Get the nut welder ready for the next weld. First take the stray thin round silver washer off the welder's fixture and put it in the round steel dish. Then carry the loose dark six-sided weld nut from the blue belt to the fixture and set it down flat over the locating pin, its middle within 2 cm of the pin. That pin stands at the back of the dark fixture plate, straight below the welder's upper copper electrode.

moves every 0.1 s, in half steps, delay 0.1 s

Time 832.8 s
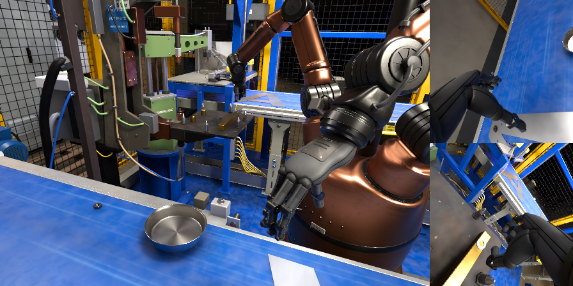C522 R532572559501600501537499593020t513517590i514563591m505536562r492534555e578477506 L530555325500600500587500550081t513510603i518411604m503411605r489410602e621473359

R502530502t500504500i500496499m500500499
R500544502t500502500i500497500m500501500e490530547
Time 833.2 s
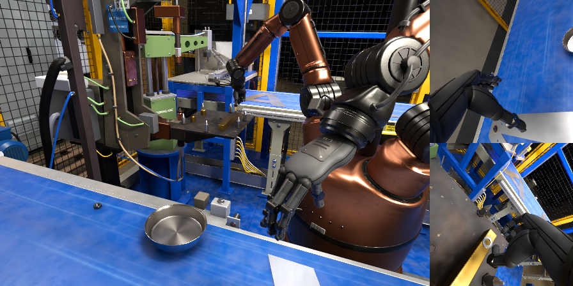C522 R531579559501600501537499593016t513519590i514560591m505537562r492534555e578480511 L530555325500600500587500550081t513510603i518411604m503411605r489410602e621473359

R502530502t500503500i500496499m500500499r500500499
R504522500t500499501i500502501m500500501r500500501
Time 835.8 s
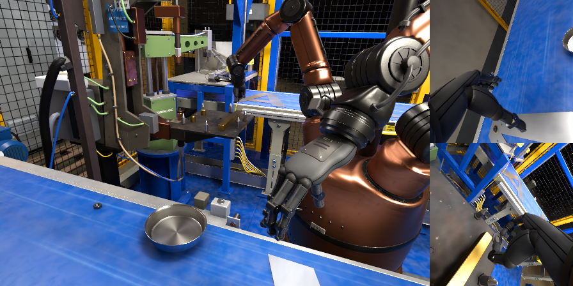C522 R531572559501600501537499593010t515523590i515554591m505537556r492535550e578477506 L530555325500600500587500550081t513510603i518411604m503411605r489410602e621473359

hold
hold
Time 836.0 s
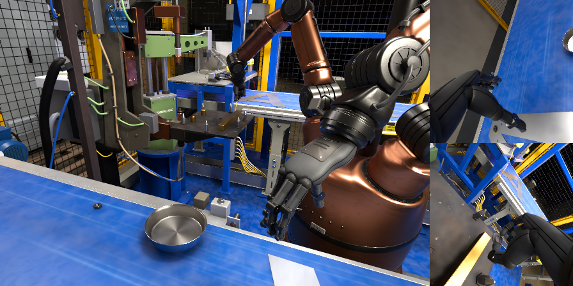C522 R531571559501600501537499593010t515523590i515554591m505537556r492535550e578477506 L530555325500600500587500550081t513510603i518411604m503411605r489410602e621473359

R499500482498494502500
R491500457498488502500
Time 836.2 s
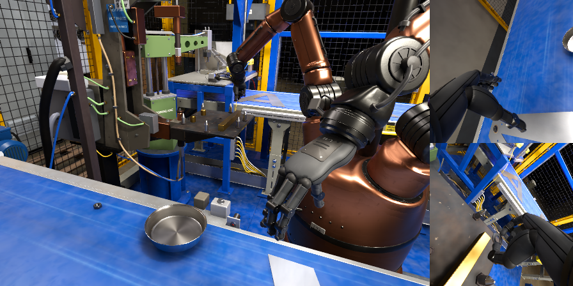C522 R531572559501600500536499593010t515523590i515554591m505537556r492535550e578477506 L530555325500600500587500550081t513510603i518411604m503411605r489410602e621473359

R483498429500480502500
R479496409500474502500
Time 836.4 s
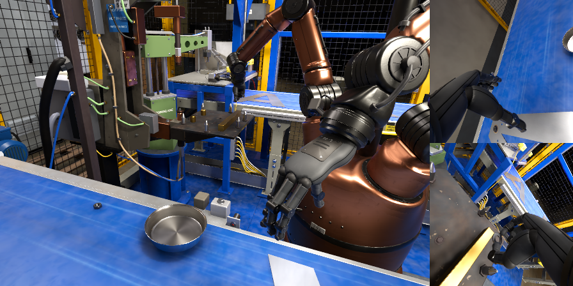C522 R529571553500600500531500595009t515523590i515554591m505537556r492535550e578476502 L530555325500600500587500550081t513510603i518411604m503411605r489410602e621473359

R478496395500470502500
R476498390498468504500
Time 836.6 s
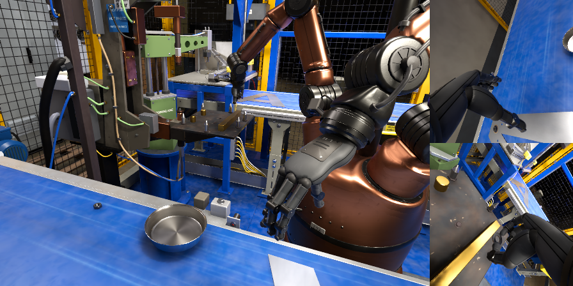C522 R527571542499600500521500598009t515523590i515554591m505537556r492535550e578473496 L530555325500600500587500550081t513510603i518411604m503411605r489410602e621473359

R476500394498468504500e499490466
R478502399498468502500
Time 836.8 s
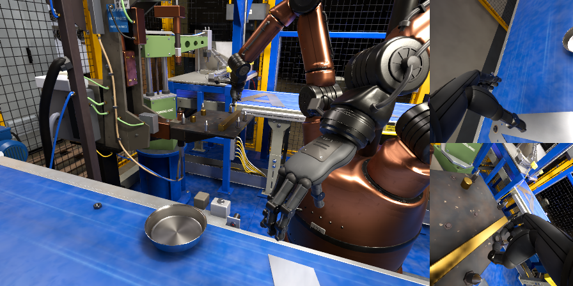C522 R523571530497600500508500600009t515523590i515554591m505537556r492535550e579471489 L530555325500600500587500550081t513510603i518411604m503411605r489410602e621473359

R478502399500468502500
R474500396498466502500
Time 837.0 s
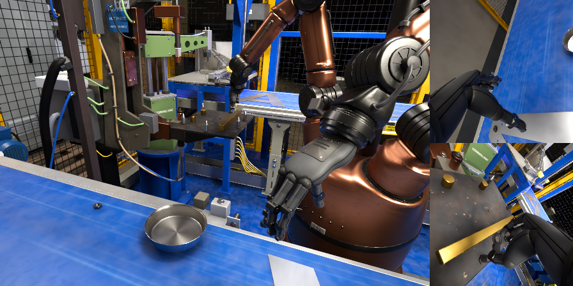C522 R521571519497600500496500600009t515523590i515554591m505537556r492535550e579469484 L530555325500600500587500550081t513510603i518411604m503411605r489410602e621473360

R476502398498468502500
R478504401498468502500
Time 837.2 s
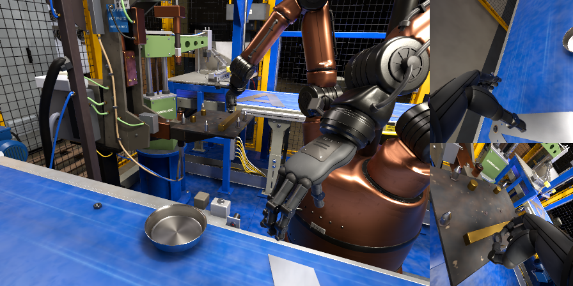C522 R516572504496600499481500598009t515523590i515554591m505537556r492535550e580469482 L530555325500600500587500550081t513510603i518411604m503411605r489410602e621473360

R479502403498468502500
R475498404498468504500e434562639
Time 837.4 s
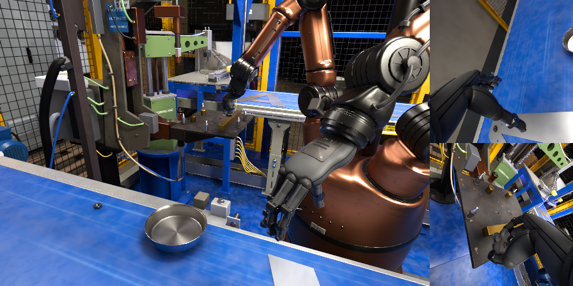C522 R513572493495600498469500595009t515523590i515554591m505537556r492535550e578471488 L530555325500600500587500550081t513510603i518411604m503411605r489410602e621473359

R474504402496468504500e399592648
R472514398496468504500e374604610
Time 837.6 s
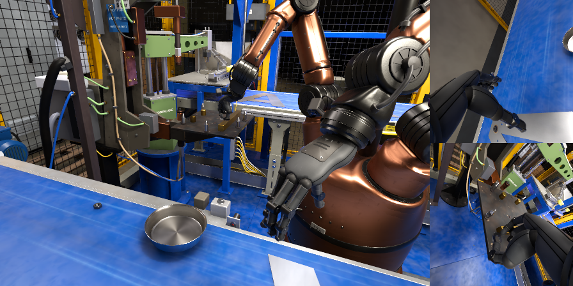C522 R511573484494600498461500592009t515523590i515554591m505537556r492535550e575473495 L530555325500600500587500550081t513510603i518411604m503411605r489410602e621473359

R470518394496468502500e365598548
R470516392498468502500t499502500m500500501e374582504
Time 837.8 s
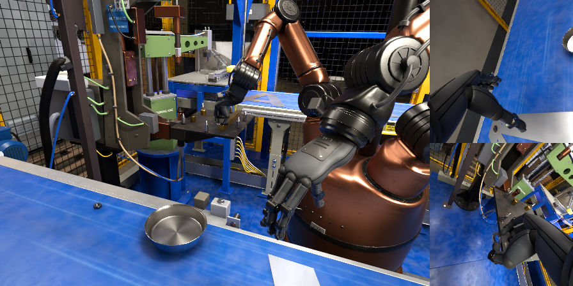C522 R507575473493600495450501587009t515523590i515554591m505537556r492535550e565482506 L530555325500600500587500550081t513510603i518411604m503411605r489410602e621473359

R472514398498468502500i501497499e388572480
R470512400498468502500e403564465
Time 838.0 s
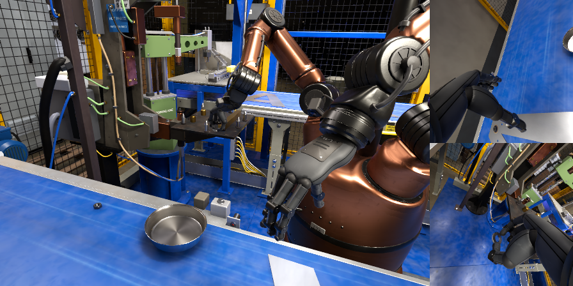C522 R504576461493600494440501580009t514523591i515554591m505537557r492535550e553490507 L530555324500600500587500550081t513510603i518411604m503411605r489410602e621473360

R470516400496468502500r500500501e410562455
R472522398496468502500e416564448
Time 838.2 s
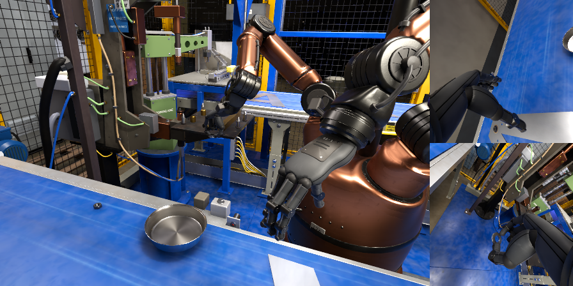C522 R500577450494600493431501572009t514523591i515554591m505537557r492535550e544495504 L530555325500600500587500550081t513510603i518411604m503411605r489410602e621473359

R472522396496468502500e423562440
R474522396496468502500e433560435
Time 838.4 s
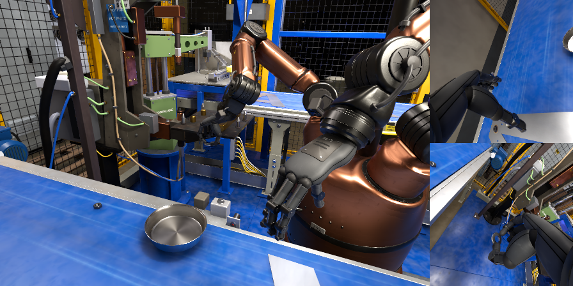C522 R496581435494599491421501561009t514523591i515554591m505537557r492535551e533503496 L530555325500600500587500550081t513510603i518411604m503411605r489410602e621473359

R474524398496468502500t501504499i500496499r500500499e441558432
R472526400496468502500t501504498m500500499e449558434
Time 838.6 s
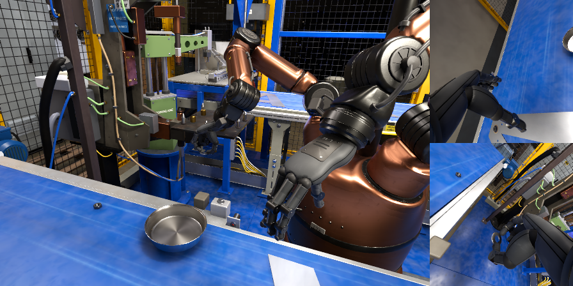C522 R494582427495599489416501554009t514523591i515554591m505537557r492535551e530506492 L530555325500600500587500550081t513510603i518411604m503411605r489410602e621473359

R470524402496470502500t501505498e457556433
R472524402496470502500i501495498m500501498r500500499e465552430
